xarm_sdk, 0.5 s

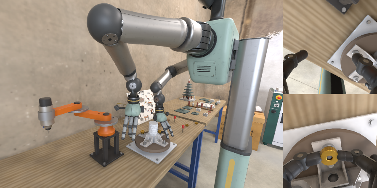R 302 57 65, -11 1 -99, -99 8 11, 19, tips 0 -20 128, 23 83 143, 0 17 130, -23 78 145. L 304 330 180, 0 0 -100, 52 -85 0, 74, tips 0 47 145, 23 -101 131, 0 -45 146, -23 -101 131. Base. Camera -130 804 496, 62 -76 -19, -77 -64 4
right.set_servo_cartesian([301.6, 57.2, 64.6, 173.9, 0.2, -94.8])
right.set_gripper_position(130)
right.move_thumb(0.0, -20.4, 128.0)
right.move_index(23.0, 83.0, 143.0)
right.move_middle(0.0, 16.6, 130.3)
right.move_ring(-23.0, 77.8, 144.9)
left.set_servo_cartesian([303.9, 330.4, 179.7, -180.0, 0.0, 31.4])
left.set_gripper_position(496)
left.move_thumb(0.0, 46.6, 144.8)
left.move_index(23.0, -100.7, 130.9)
left.move_middle(0.0, -44.7, 146.3)
left.move_ring(-23.0, -100.5, 131.1)
base.move(0.0, 0.0, 0.0)

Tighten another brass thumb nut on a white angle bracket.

right.set_servo_cartesian([301.3, 57.7, 64.4, 173.9, 0.1, -100.4])
right.set_gripper_position(29)
right.move_thumb(0.0, -7.4, 121.0)
right.move_index(23.0, 78.6, 144.5)
right.move_middle(0.0, -7.3, 115.7)
right.move_ring(-23.0, 78.6, 145.0)
left.set_servo_cartesian([304.0, 330.5, 179.6, -180.1, 0.0, 31.4])
left.set_gripper_position(504)
left.move_thumb(0.0, 47.0, 144.8)
left.move_index(23.0, -103.6, 128.0)
left.move_middle(0.0, -44.1, 146.3)
left.move_ring(-23.0, -102.8, 128.9)
